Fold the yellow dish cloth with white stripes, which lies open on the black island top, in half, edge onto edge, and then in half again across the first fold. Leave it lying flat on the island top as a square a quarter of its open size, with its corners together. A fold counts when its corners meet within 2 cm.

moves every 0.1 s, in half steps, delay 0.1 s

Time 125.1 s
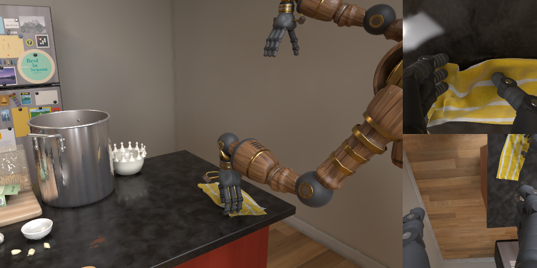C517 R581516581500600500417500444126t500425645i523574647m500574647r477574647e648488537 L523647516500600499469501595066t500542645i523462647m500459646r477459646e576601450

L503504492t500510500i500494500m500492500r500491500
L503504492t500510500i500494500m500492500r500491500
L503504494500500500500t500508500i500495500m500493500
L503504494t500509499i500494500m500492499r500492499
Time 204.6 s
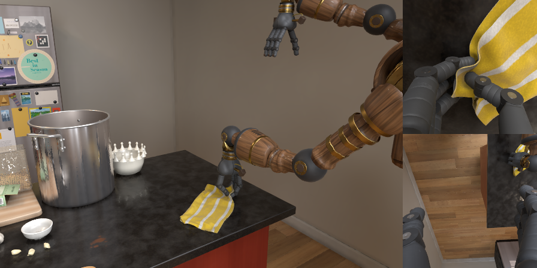C517 R581516581500600500417500444126t500425645i523574647m500574647r477574647e648488537 L524647540495600498409495459000t500502640i523498642m500486647r477498643e579592472

L495484493t500490495
L493472491r500501500
L491466487m500516495
L490466483i500501500r500502500
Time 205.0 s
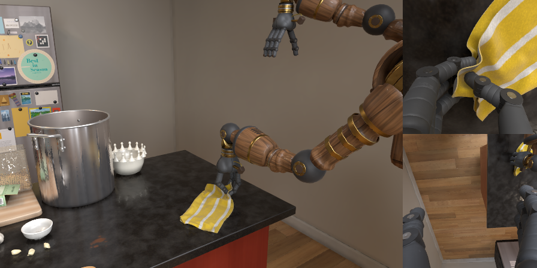C517 R580516581500600500417500444126t500425645i523574647m500574647r477574647e648488537 L523643537495600498409494459000t500501640i523499642m500485647r477498643e578592471

L488468482t500490494
L489476487t500489494i500501500m500517494
L495488493i500501500
Li500501500
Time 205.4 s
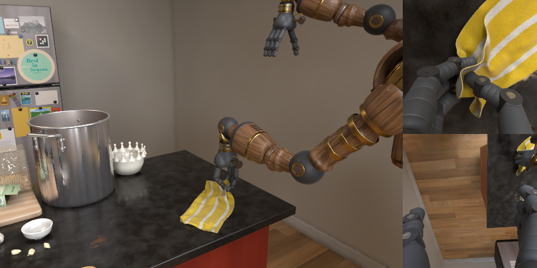C517 R581516581500600500417500444126t500425645i523574647m500574647r477574647e648488537 L521638535495600498409494459000t500501640i523500642m500485648r477500643e576592469

Li500501500r500501499
Li500501500m500518493r500502499
L496496500504494498500
L484492500511482495500
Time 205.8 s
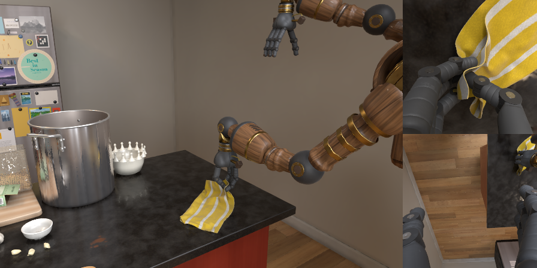C517 R581516581500600500417500444126t500425645i523574647m500574647r477574647e648488537 L520637535496600498410495457000t500500640i523501642m500485648r477501642e575592469

L472490497513472491500
L464490496513468489500
L463492492511468489500
L461492485509474489500
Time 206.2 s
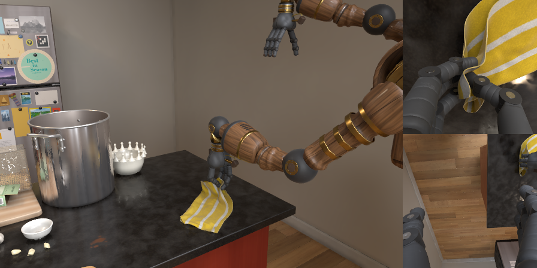C517 R580516581500600500417500444126t500425645i523574647m500574647r477574647e648488537 L513635534502600508422506438000t500500640i523501642m500485648r477501642e568589465

L462494477508478487500
L465496472508478487500
L468496466509476489500
L472494462511472491500
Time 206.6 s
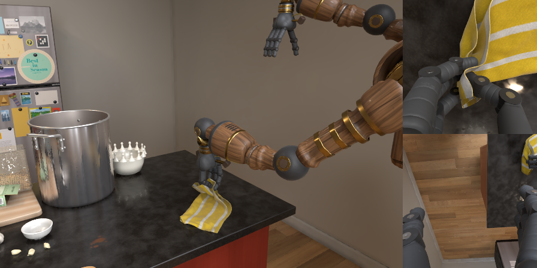C517 R581516581500600500417500444126t500425645i523574647m500574647r477574647e648488537 L506635529510598515435517426000t500500640i523501642m500485648r477501642e561586460

L476492461511468493500
L483490460511468495500
L487490458510466497500
L491490457510466499500
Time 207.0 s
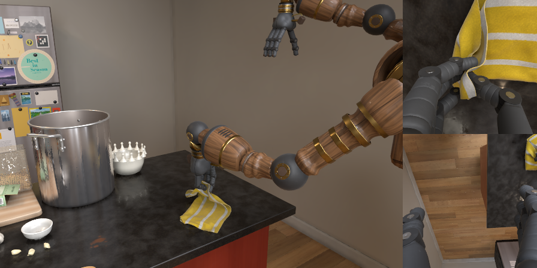C517 R581516581500600500417500444126t500425645i523574647m500574647r477574647e648488537 L501633520508597525456526414000t500500640i523501642m500485648r477501642e558589446

L495490457510466499500
L501492456508466497500
L505494458509466495500t500490495i500501500
L507496461509468493500
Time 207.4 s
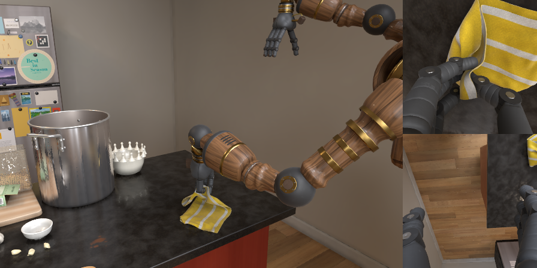C517 R581516581500600500417500444126t500425645i523574647m500574647r477574647e648488537 L501631511502594533481533407000t500500640i523501642m500485648r477501642e557591430

L510496465507468493500m500519493
L512496469505470493500t500490494
L509498477503478492500r500501500
L503500488502490496500t500490494
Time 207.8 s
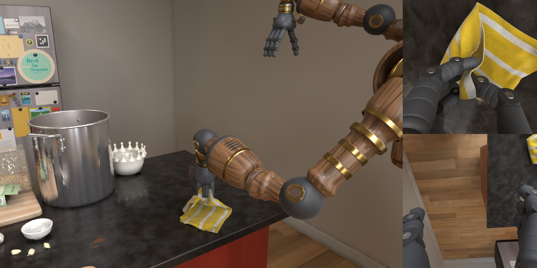C517 R581516581500600500417500444126t500425645i523574647m500574647r477574647e648488537 L503630504500593537503537407000t500499640i523502642m500484649r477501642e557591417

hold
Li500501500m500520492
hold
hold
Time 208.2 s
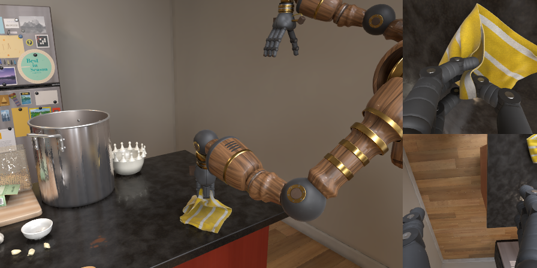C517 R581516581500600500417500444126t500425645i523574647m500574647r477574647e648488537 L503631504500593537504537407000t500499640i523502642m500484649r477502642e557590417

L504504486498492498500
L503510472496482496500r500501500
L504516466496480498500
L506520464494480499500
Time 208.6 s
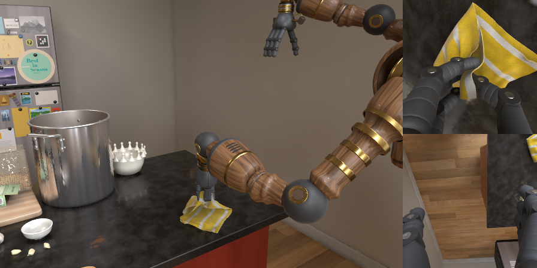C517 R581516581500600500417500444126t500425645i523574647m500574647r477574647e648488537 L503633499498594535514535408000t500499640i523503642m500484649r477502642e557590412

L506524464490478499500
L506528468490478497500
L505528474492482497500
L503524478494484497500
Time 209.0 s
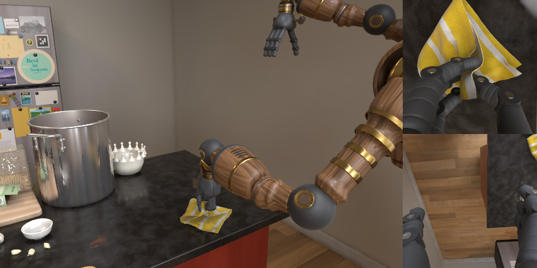C517 R581516581500600500417500444126t500425645i523574647m500574647r477574647e648488537 L504639492494596528529529409000t500499640i523503642m500484649r477502642e559591407

L501512488498490498500
L500504496
hold
hold
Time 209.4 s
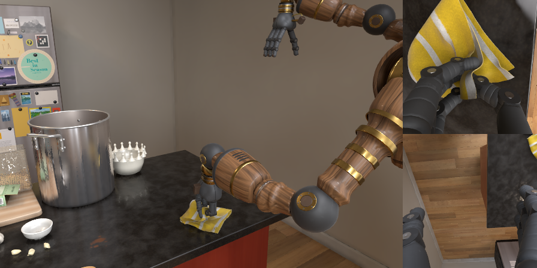C517 R581516581500600500417500444126t500425645i523574647m500574647r477574647e648488537 L504641490494596527533528410000t500499640i523503642m500484649r477502642e560591406

L500504498492496499500
L501512494486494498500
L501516494486494498500
L501516492488494497500
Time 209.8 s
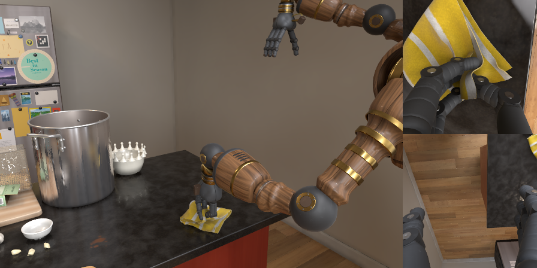C517 R581516581500600500417500444126t500425645i523574647m500574647r477574647e648488537 L504643489494598520537521409000t500499640i523503642m500484649r477502642e561593411

L503516492492494497500
L501512492496494498500
L501506494
L500502498
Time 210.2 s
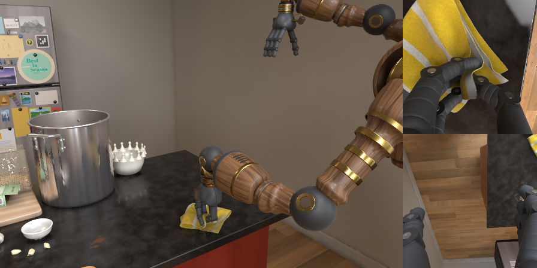C517 R581516581500600500417500444126t500425645i523574647m500574647r477574647e648488537 L504646488496599516541516410000t500499640i523503642m500484649r477502642e561594412

hold
hold
hold
L497498506492500499500
L497496510486500498500t500495497i500497501m500517494r500497501
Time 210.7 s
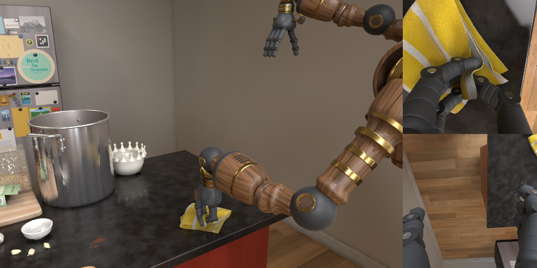C517 R581516581500600500417500444126t500425645i523574647m500574647r477574647e648488537 L504646488496599515541516410000t500499640i523503642m500484649r477502642e562594415

L499496506486500498500t500508502i500489503m500508496r500489503
L502498500486500496500t500513504i500487504m500505497r500487504
L502498496487500494500t500520504i500483503m500497497r500483503
L503498494487500494500t500515504i500492502m500500499r500493502
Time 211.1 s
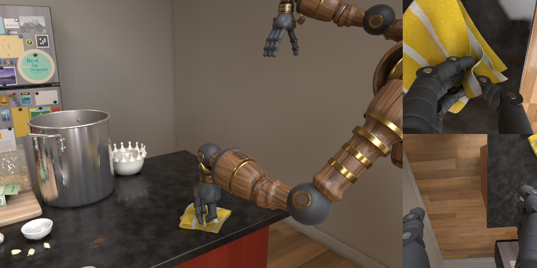C517 R581516581500600500417500444126t500425645i523574647m500574647r477574647e648488537 L504646489498600505541505409001t500507642i523493645m500488647r477492645e562595422

L503496494489500495500t500515502i500489501m500492500r500490501
L502496496489500495500t500506500i500495500m500496500r500495500
L502496496487500494500t500507500i500491500m500492500r500491500
L502496496487500494500t500502500i500496500m500496500r500496500
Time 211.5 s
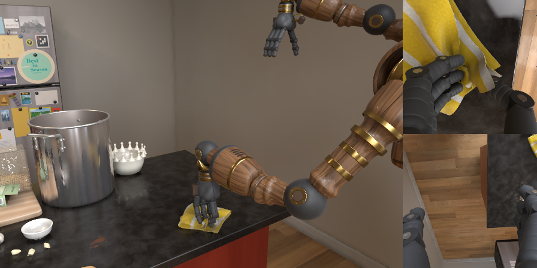C517 R581516581500600500417500444126t500425645i523574647m500574647r477574647e648488537 L505645487503600495541495409022t500521645i523482647m500482646r477482646e561595428

L502496496488500497500t500506500i500493500m500493500r500493500
L502496496492500497500
L502496498496500498500
hold
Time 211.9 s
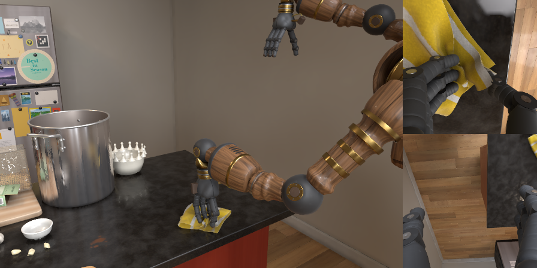C517 R581516581500600500417500444126t500425645i523574647m500574647r477574647e648488537 L505644487505599488541487410034t500526645i523475647m500475646r477475646e561595432

hold
L500500498
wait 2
L502490498t500503500i500497500m500498500r500497500
L503484494502500502500t500505500i500495500m500496500r500495500
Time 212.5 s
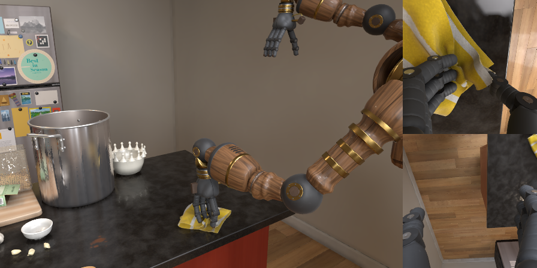C517 R581516581500600500417500444126t500425645i523574647m500574647r477574647e648488537 L505644486506599488540486410036t500528645i523474647m500474646r477474646e561595431

L503482494504500502500t500505500i500495500m500495500r500495500
L502482496506500503500
L500486500t500505500i500495500m500495500r500495500
L498492502504500500500
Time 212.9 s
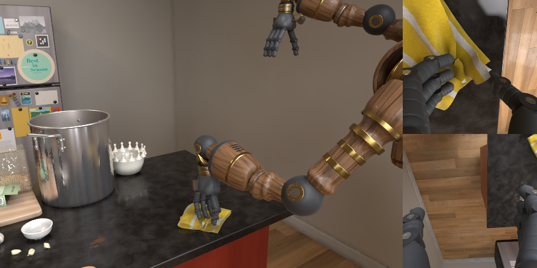C517 R581516581500600500417500444126t500425645i523574647m500574647r477574647e648488537 L505640486504599491541490409045t500532645i523469647m500469646r477469647e560594428

L498496504504500500500t500506500i500494500m500494500r500494500
L498500504504500502500t500504500i500497500m500496500r500496500
L500504504t500507500i500494500m500494500r500494500
L499504506t500504500i500496500m500496500r500497500
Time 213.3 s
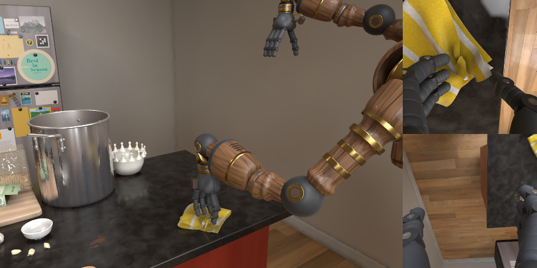C517 R580516581500600500417500444126t500425645i523574647m500574647r477574647e648488537 L505640486503600493541493409056t500537645i523464647m500464646r477464647e560594427

L499502506t500507500i500493500m500493500r500494500
L497502506m500495500
hold
L500500500
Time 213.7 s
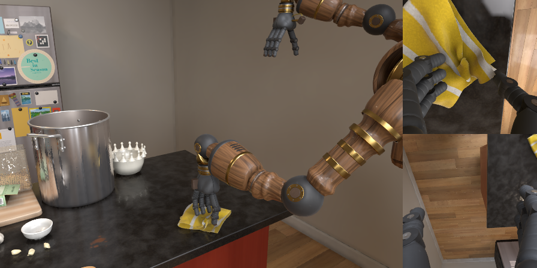C517 R581516581500600500417500444126t500425645i523574647m500574647r477574647e648488537 L504641488503600493541493409068t500544645i523457647m500457646r477458647e560594429

hold
hold
L502496498498486498500
L502494498496474498500
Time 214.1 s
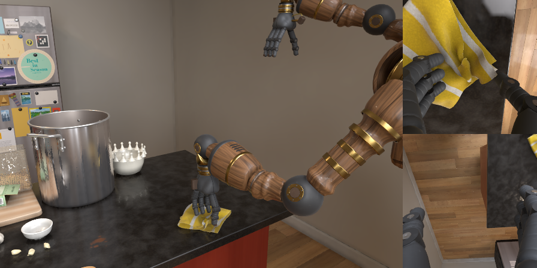C517 R581516581500600500417500444126t500425645i523574647m500574647r477574647e648488537 L505641487503600493542493410070t500545645i523457647m500457646r477457647e560594429

L502492498496470498500
L502494496494470497500
L502496496494470497500
L502498496495470495500
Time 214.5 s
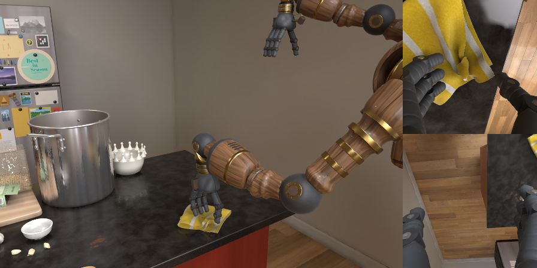C517 R581516581500600500417500444126t500425645i523574647m500574647r477574647e648488537 L505640487507599491561488422070t500545645i523457647m500457646r477457647e559593430

L502498496496470496500
L502498496496470496500
L504500496496470496500
L504502496496470496500
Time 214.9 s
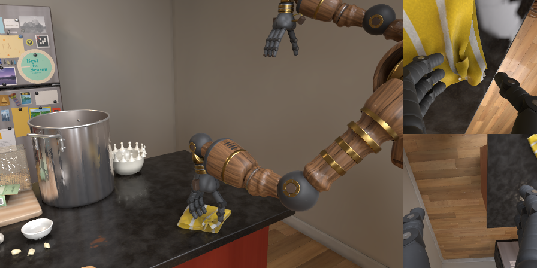C517 R581516581500600500417500444126t500425645i523574647m500574647r477574647e648488537 L506640486513599490577484439070t500545645i523457647m500457646r477457647e558592431

L504504496496470496500
L502504498496472496500
L502508498498484496500
L504512498
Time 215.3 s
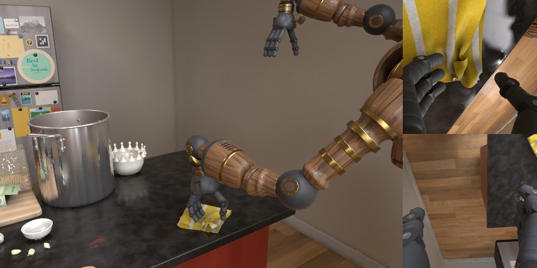C517 R581516581500600500417500444126t500425645i523574647m500574647r477574647e648488537 L506641486518598491588479457070t500545645i523457647m500457646r477457647e557591432

L504514498
L504512498
L508506497
L513502495
